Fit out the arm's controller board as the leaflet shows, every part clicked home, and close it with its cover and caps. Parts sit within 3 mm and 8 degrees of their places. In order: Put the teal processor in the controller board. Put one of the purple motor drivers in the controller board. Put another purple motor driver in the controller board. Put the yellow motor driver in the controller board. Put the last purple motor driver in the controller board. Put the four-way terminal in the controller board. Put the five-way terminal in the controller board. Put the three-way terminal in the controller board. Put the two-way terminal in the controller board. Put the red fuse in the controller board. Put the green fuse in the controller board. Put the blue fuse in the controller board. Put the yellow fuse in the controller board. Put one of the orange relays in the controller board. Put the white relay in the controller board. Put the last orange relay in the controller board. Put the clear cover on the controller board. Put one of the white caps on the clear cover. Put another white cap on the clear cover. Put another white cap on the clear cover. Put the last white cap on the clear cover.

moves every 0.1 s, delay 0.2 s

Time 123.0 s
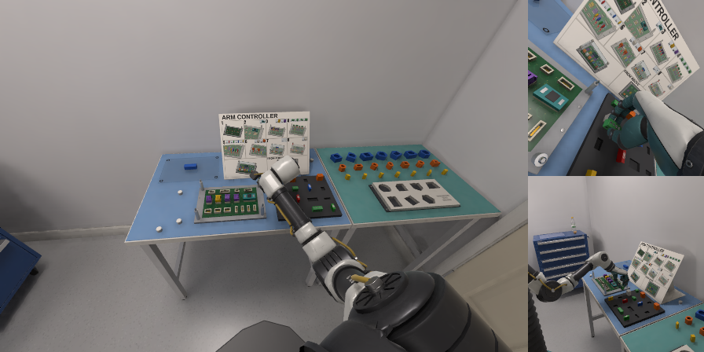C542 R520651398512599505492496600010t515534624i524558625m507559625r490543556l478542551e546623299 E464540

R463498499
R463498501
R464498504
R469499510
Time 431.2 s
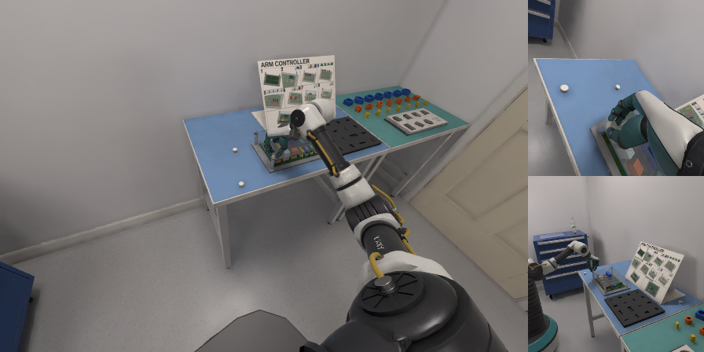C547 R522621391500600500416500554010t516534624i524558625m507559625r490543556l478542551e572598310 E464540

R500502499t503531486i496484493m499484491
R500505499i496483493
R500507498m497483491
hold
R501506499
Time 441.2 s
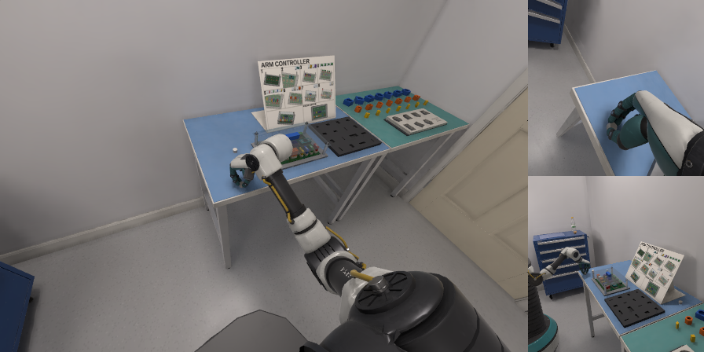C546 R493637369500600500416500554009t516533624i523555625m507560625r490541559l479540554e551621294 E464540

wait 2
Rt500503499i500499499m500498499
Rt500499500i500499500m500499500
Rt500498500i500502500m500502500
Rt500496500i500504500m500504500
Rt500491500i500513500m500509500r500500501l500500501
Rt499491500i500514500m500509500r500500502l500500502
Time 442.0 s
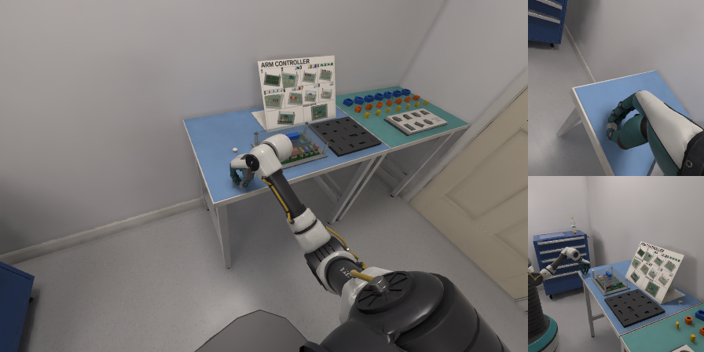C546 R493637369500600500416500554011t516532624i524556625m507561626r490541561l479540555e551621294 E464540

Rt499496500i500508500m500504500r500499503l500499503
Rr500499503
Ri500499500r500500502
Rt500501500r500500502l500500501
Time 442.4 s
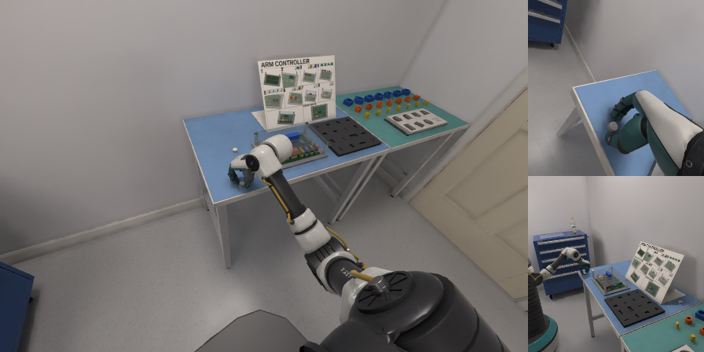C546 R494638369500600500416500554031t515524624i523570625m507570625r490541563l478540557e551621294 E464540

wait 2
R500499499
R500500499
hold
R500500499
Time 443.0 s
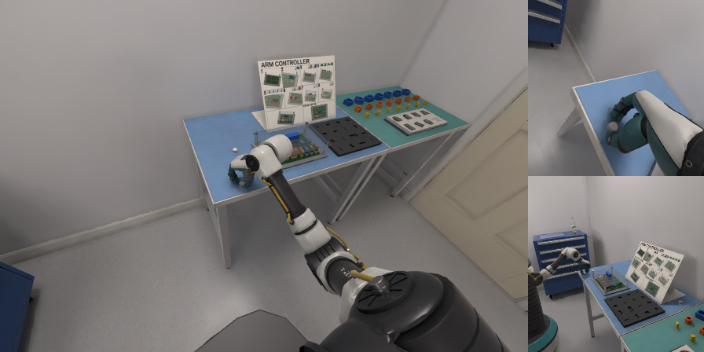C546 R494638369500600500416500554029t515525624i523569625m507569625r490540566l478539559e551621294 E464540

hold
hold
hold
Rt500505500i500496500m500495500
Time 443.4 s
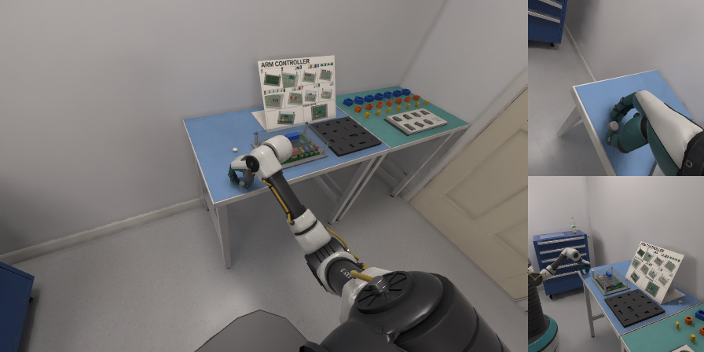C546 R494638369500600500416500554029t515525624i523569625m507569625r490540566l478539559e551621294 E464540

R500497500
Ri500495500m500495500
Rt500504500i500495500m500495500
Rt500504500i500495500m500495500
Rt500504500i500495500m500495500
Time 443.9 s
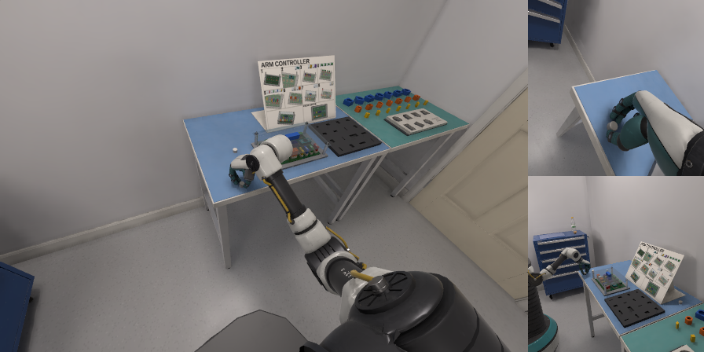C546 R494638369500600500416500554019t515530624i523564625m507563625r490540566l478539559e551621294 E464540

Rt500499500i500495500m500500499
Ri500495500
R500499499t500503499i500499500m500498499
Rt501514496i499497498m499493498r500500499l501500499
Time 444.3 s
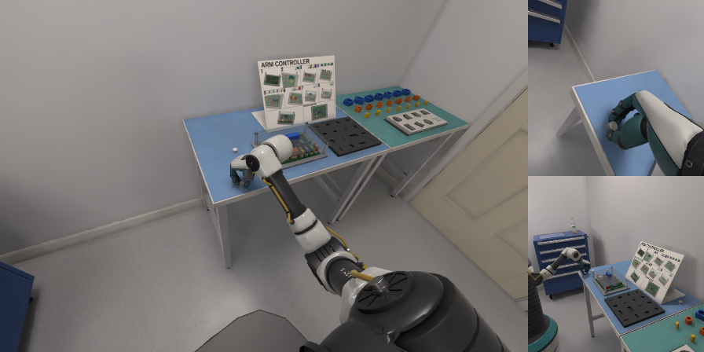C546 R494638369500600500416500554015t515530625i524558626m507561626r490540566l478539559e551621294 E464540

Rt502521494i499494497m499490497r500500497l501500497
Rt502520494i499493497m499490496
Rt501518494i499492497r500500497
Ri498492497m500489495r500500497l500500498
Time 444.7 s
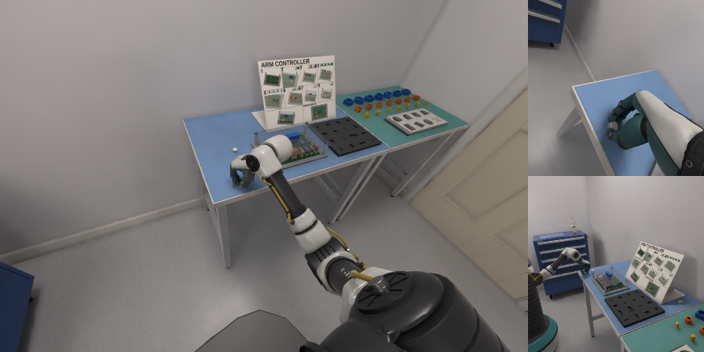C546 R494638369500600500416500554010t516534624i524557625m506560625r490540564l479539557e551621294 E464540

Rt501518494l500500498
Rt501518493m500488495r500500497l501501498
Rt501519493i498492497r500501497l501501498
Rt501520493l500501498
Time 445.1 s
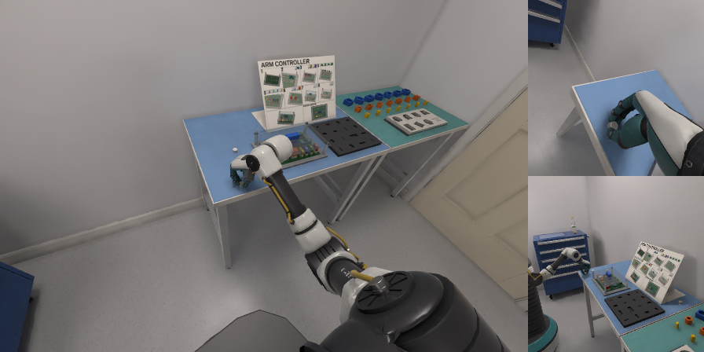C546 R494638369500600500416500554010t516534624i524557625m507560625r490540561l479539555e551621294 E464540

Ri498491497m499487494r500501497l500500498
R500496498t501521492l500501498
R500495498r500501498l500501499
R499493498t501522492
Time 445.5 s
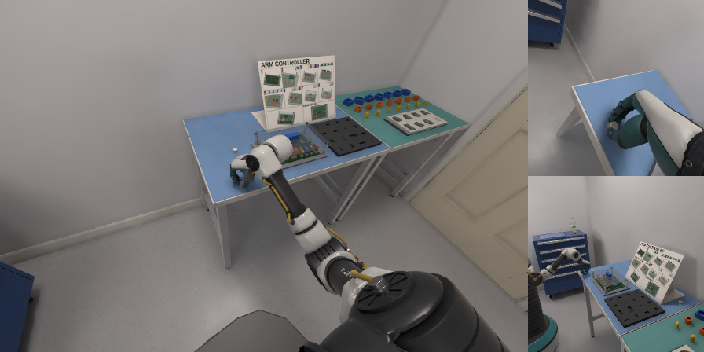C546 R494638369500600500416500554010t516534624i523557625m507560626r490541558l479540552e551621294 E464540

R499493499r499502499l500501499
R500494499
R500494499
R501492499
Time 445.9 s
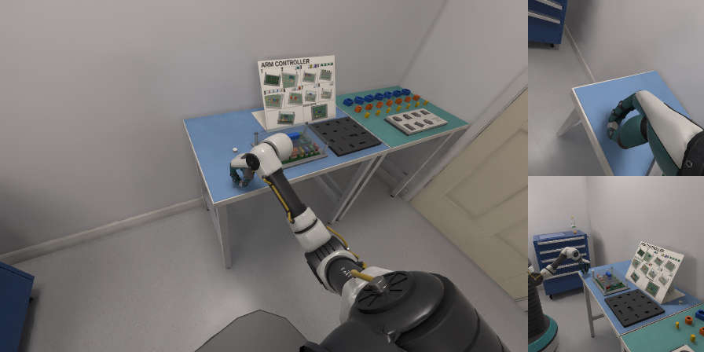C546 R494636369500600500416500554010t516534624i523557625m507560626r490542556l478542551e551621295 E464540

R501489500
R501486500
R502483500
R503479501m499486493
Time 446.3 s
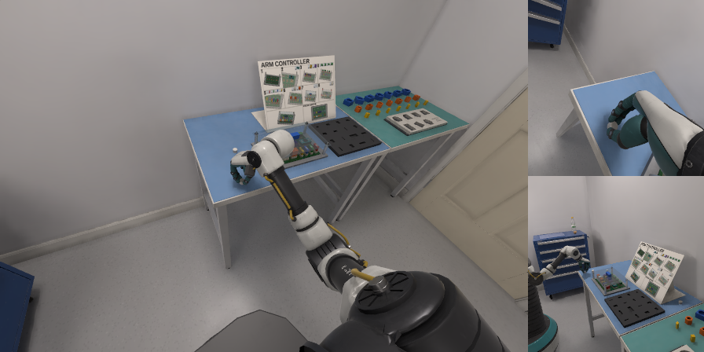C546 R494634369500600500416500554010t516534624i523557625m507560626r490543556l478542551e552620296 E464540

R503477502
R503476502500501500500
R504477502500503500500
R507483503500507500500
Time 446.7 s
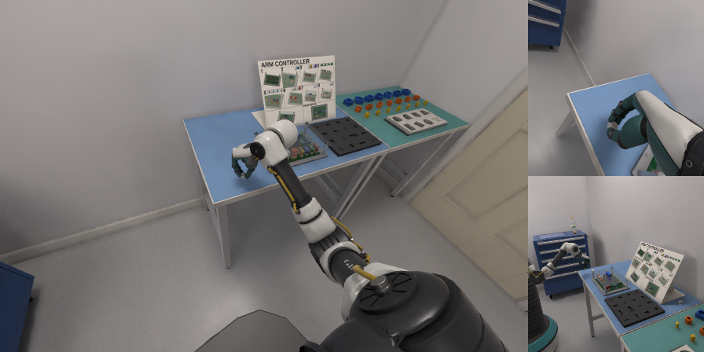C546 R495626370500600500416500554010t516534624i523557625m507560625r490543556l478542551e553617299 E464540

R510488505500511500500
R511492506500514500500
R511493506500514500500
R511493505500514500500
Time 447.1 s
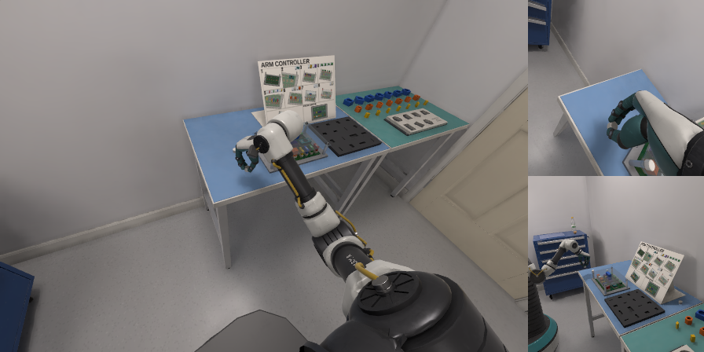C546 R499620372500600500423500564010t516534624i523557625m508560625r490543556l478542551e555615302 E464540

R512492505501514499500
R512492506501515499500
R512493507500514500500
R514493508500512500500
